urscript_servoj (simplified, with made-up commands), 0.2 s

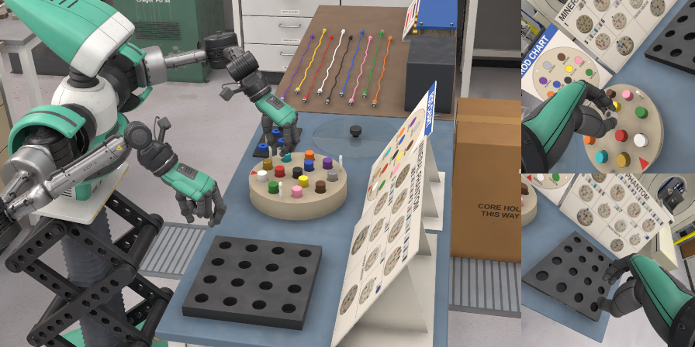R joints 103 92 -69 126 84 -80 33, 433 -342 181, 0 -1 -100, 100 1 0, 31, tips 15 24 124, 23 70 125, 6 70 125, -10 40 66, -22 39 59. L joints 100 35 -76 105 68 -81 50, 527 23 144, -1 1 -100, -94 34 1, 10, tips 15 -36 124, 23 -60 125, 6 -61 125, -10 -43 56, -22 -42 51. Torso joints 230. Base. Camera 849 -1539 1039, -20 83 -52, 98 20 -5
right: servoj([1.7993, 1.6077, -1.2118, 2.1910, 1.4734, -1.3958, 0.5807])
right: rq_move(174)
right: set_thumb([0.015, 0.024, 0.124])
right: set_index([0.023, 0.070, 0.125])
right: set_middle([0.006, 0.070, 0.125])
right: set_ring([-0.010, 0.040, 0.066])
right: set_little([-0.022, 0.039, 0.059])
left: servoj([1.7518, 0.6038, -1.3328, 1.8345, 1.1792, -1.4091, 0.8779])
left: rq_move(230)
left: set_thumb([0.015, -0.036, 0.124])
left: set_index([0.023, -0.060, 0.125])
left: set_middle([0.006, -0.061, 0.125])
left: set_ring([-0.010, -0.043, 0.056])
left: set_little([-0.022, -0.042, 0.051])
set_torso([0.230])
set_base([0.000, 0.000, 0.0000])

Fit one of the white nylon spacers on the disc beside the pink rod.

right: servoj([1.7989, 1.6085, -1.2124, 2.1922, 1.4738, -1.3945, 0.5813])
right: rq_move(175)
right: set_index([0.023, 0.069, 0.125])
left: servoj([1.7598, 0.4604, -1.3574, 1.7290, 1.1513, -1.3832, 0.8911])
left: rq_move(255)
left: set_thumb([0.014, -0.042, 0.122])
left: set_index([0.022, -0.057, 0.124])
left: set_middle([0.006, -0.057, 0.124])
left: set_ring([-0.011, -0.042, 0.056])
set_base([0.000, 0.000, 0.0001])
